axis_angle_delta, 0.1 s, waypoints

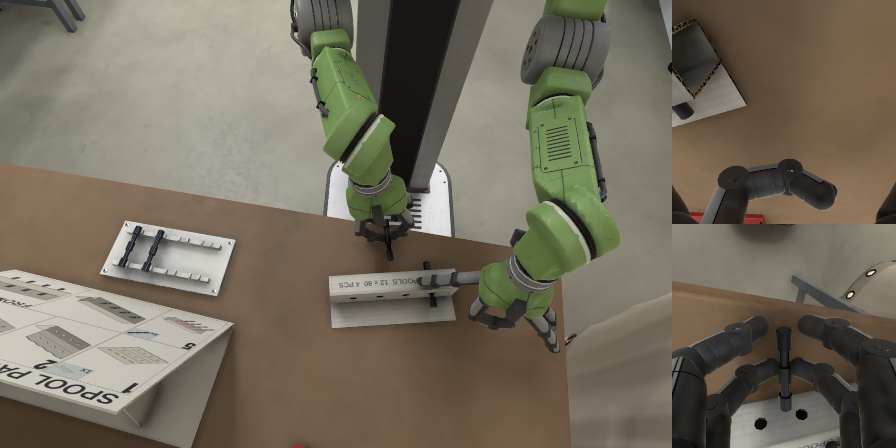R 398 -62 37, 0 23 -97, -13 96 23, 20, tips 19 -18 147, 18 18 146, -18 11 145, -18 -11 145. L 553 98 36, 16 -9 -98, 25 97 -4, 126, tips 18 99 131, 18 -111 121, -18 22 97, -18 103 128. Base. Camera 730 -121 692, -45 -4 -89, -7 100 -1

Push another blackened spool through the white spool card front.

right position: 1.5 2.1 -0.6; rotation: 0.72 0.69 -0.02 2.1; thumb: 0.0 0.0 0.0; index: 0.0 0.0 0.0; middle: 0.0 -1.7 -0.8; ring: 0.0 1.7 -0.8
left position: -0.1 0.2 -0.7; rotation: 0.98 -0.18 0.05 2.7; index: 0.0 1.7 1.6; middle: 0.0 0.0 0.0
base: 0.0 0.0 0.0
